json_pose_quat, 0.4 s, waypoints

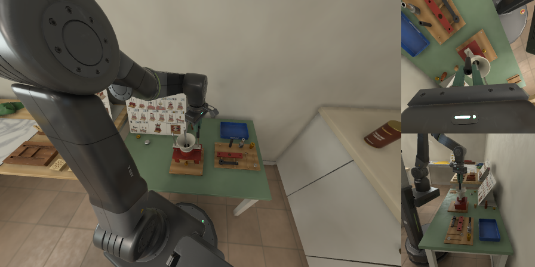R 90 -440 295, 0 0 -100, 9 100 0, 17. Base. Head -61 50. Camera -133 -69 776, 31 -56 -77, -88 -48 0
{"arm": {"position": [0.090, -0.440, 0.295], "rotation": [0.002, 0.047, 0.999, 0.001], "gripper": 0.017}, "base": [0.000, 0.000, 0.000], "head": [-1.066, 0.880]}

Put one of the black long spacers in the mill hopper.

{"arm": {"position": [0.090, -0.440, 0.263], "gripper": 0.000}}
